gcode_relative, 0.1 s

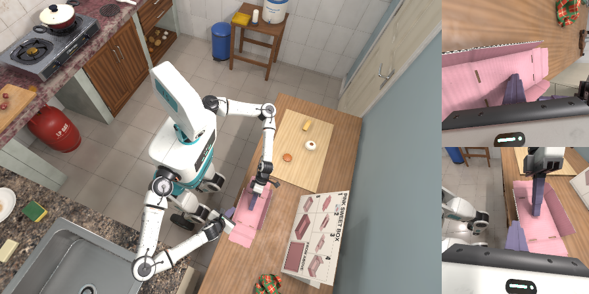R 346 -120 52, 15 69 -71, 98 -22 -1, 0. L 432 -58 16, 3 -65 -76, 2 -76 65, 0. Base. Camera 424 -457 1356, -20 44 -87, 91 42 0

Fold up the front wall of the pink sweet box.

T1 G91 G1 X7.6 Y0.3 Z-1.0
